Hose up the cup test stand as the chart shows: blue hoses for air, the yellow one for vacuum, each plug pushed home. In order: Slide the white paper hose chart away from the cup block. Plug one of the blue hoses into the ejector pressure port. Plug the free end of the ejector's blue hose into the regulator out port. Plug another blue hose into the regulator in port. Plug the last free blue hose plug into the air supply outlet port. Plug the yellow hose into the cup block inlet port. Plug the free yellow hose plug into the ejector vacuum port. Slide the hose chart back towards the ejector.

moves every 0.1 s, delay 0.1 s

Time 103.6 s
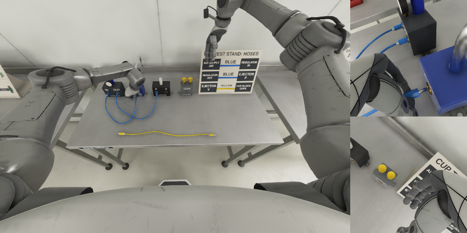C556 R546587400503586448494552585043t514521634i525580635m507580635r489581631e592541331 L429659401520593530597476510000t518461621i519438621m507452568r489453560e400569324

L500499501t504469484
L501498501t504469484
L501498502t504469483
L500499502t504469483
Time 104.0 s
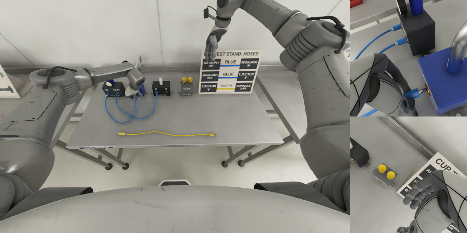C556 R546587400503586448494552585043t514521634i525580635m507580635r489581631e592541331 L429659402520593530596476510000t518461621i519438621m507452568r489453560e401569324

L500499502t504469483
L500498502t504469484
Lt504469484
Lt504469484
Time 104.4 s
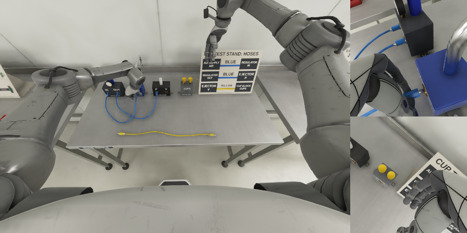C556 R546587400503586449494552585043t514521634i525580635m507580635r489581631e592541331 L429659403520593529596476510000t518461621i519438621m507452568r489453560e402569325

Lt504469483
Lt504469483
L500499501t504469484
L500499503t504469484
L500499505t504469484
L499499507t504469484
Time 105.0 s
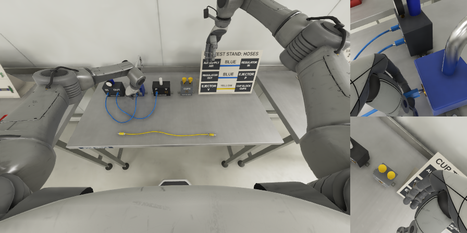C556 R546587400503586449494552585043t514521634i525580635m507580635r489581631e592541332 L429659404520593529596476510000t518461621i519438621m507452568r489453560e402569325

L500500507t504469484
L500499508500501500500t504469484
L499498510t504469484
L499498511t504469483
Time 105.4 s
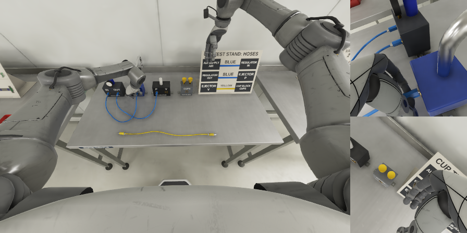C555 R546587401503586449494551586043t514521634i525580635m507580635r489581631e592541332 L429660406520594529597476510000t518461621i519438621m507452568r489453560e404570327

L500500508t504469483
Lt504469484
Lt503469484
Lt504469484
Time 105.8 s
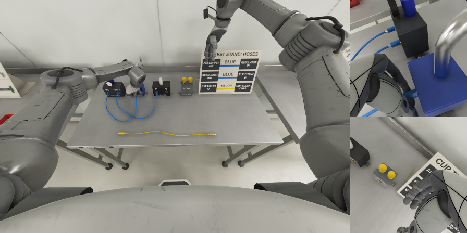C555 R546587401503586449494551586043t514521634i525580635m507580635r489581631e591542333 L429660408520594529597476510000t518461621i519438621m507452568r489453560e406571327

Lt504469484
L500499506t504469484
L500499503t504469484
L500499501t504469484
L500499498t504469484
L500498497t504469483
